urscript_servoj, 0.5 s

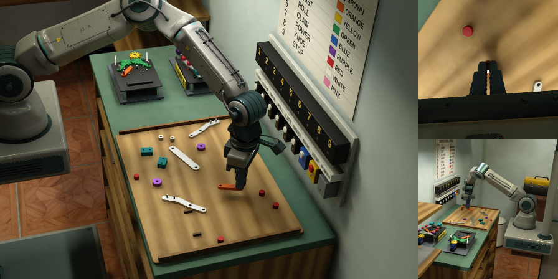R joints 5 60 -49 80 48 61 -23, 570 -330 52, 0 0 -100, -64 -77 0, 4. Torso joints 480. Base. Camera 127 -1375 1038, 26 76 -60, 95 -30 3
servoj([0.0841, 1.0457, -0.8574, 1.4027, 0.8375, 1.0722, -0.4044])
rq_move(245)
set_torso([0.480])
set_base([0.000, 0.000, 0.0000])

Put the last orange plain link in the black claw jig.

servoj([-0.2704, 0.8647, -0.9587, 1.7529, 0.8374, 0.9911, -0.1992])
rq_move(255)
